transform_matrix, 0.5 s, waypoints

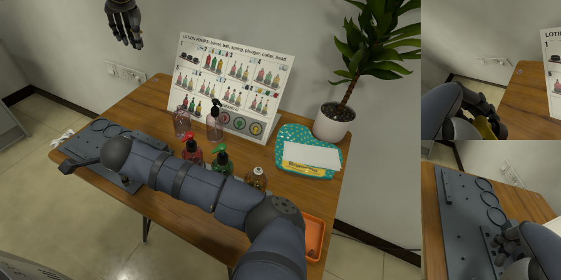R 365 263 76, -1 11 -99, 58 81 8, 64, tips 18 2 125, 18 95 126, 4 68 118, -10 40 66, -21 39 59. L 591 362 332, 0 0 -100, -56 -83 0, 21, tips 16 -28 124, 22 -64 125, 5 -63 125, -13 -59 122, -28 -60 109. Base. Camera 174 -165 604, 57 39 -72, 56 -83 -1
right matrix: -0.813 0.582 -0.007 0.365 0.578 0.809 0.109 0.263 0.069 0.084 -0.994 0.076; gripper: 0.064; thumb: 0.018 0.002 0.125; index: 0.018 0.095 0.126; middle: 0.004 0.068 0.118; ring: -0.010 0.040 0.066; little: -0.021 0.039 0.059
left matrix: 0.831 -0.557 -0.001 0.591 -0.557 -0.831 0.000 0.362 0.000 0.001 -1.000 0.332; gripper: 0.021; thumb: 0.016 -0.028 0.124; index: 0.022 -0.064 0.125; middle: 0.005 -0.063 0.125; ring: -0.013 -0.059 0.122; little: -0.028 -0.060 0.109
base: 0.000 0.000 0.000

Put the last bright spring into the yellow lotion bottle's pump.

right gripper: 0.096; thumb: 0.015 -0.006 0.124; index: 0.024 0.102 0.125; middle: 0.006 0.102 0.126; little: -0.022 0.039 0.059
left matrix: 0.831 -0.557 -0.001 0.591 -0.557 -0.831 0.000 0.362 0.000 0.000 -1.000 0.332; gripper: 0.006; thumb: 0.019 -0.056 0.114; index: 0.020 -0.045 0.118; middle: 0.005 -0.055 0.122
